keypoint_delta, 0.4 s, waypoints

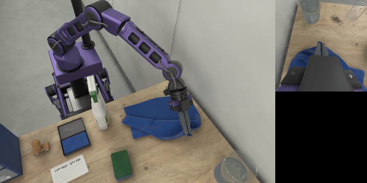R 193 678 322, 27 74 -62, -92 0 -40, 3. Camera 751, 0 80 60, 100 0 0

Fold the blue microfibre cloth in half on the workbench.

R476485535539500535539500518
